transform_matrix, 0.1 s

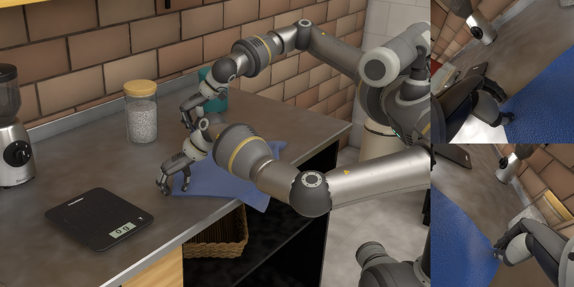R 766 -284 457, 0 0 -100, 100 -2 0, 0, tips 12 29 104, 18 39 105, 3 38 105, -10 38 102, -24 40 92. L 816 -25 409, 0 0 -100, -100 3 0, 29, tips 13 -18 105, 18 -59 105, 3 -59 105, -11 -59 102, -23 -61 92. Camera 794 1092 1093, -6 -89 -45, -100 7 1
right matrix: 0.020 1.000 0.001 0.766 1.000 -0.020 -0.003 -0.284 -0.003 0.001 -1.000 0.457; gripper: 0.000; thumb: 0.012 0.029 0.104; index: 0.018 0.039 0.105; middle: 0.003 0.038 0.105; ring: -0.010 0.038 0.102; little: -0.024 0.040 0.092
left matrix: -0.033 -0.999 -0.003 0.816 -0.999 0.033 0.002 -0.025 -0.002 0.003 -1.000 0.409; gripper: 0.029; thumb: 0.013 -0.018 0.105; index: 0.018 -0.059 0.105; middle: 0.003 -0.059 0.105; ring: -0.011 -0.059 0.102; little: -0.023 -0.061 0.092

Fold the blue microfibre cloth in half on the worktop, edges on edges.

right matrix: 0.020 1.000 0.001 0.767 1.000 -0.020 -0.003 -0.285 -0.003 0.001 -1.000 0.456; thumb: 0.017 0.062 0.086; index: 0.014 0.021 0.094; middle: 0.005 0.029 0.100; little: -0.023 0.040 0.092
left matrix: -0.030 -1.000 -0.003 0.816 -1.000 0.030 0.003 -0.025 -0.003 0.003 -1.000 0.406; gripper: 0.020; thumb: 0.013 -0.023 0.105; index: 0.018 -0.054 0.105; middle: 0.003 -0.054 0.105; ring: -0.011 -0.054 0.102; little: -0.023 -0.056 0.092
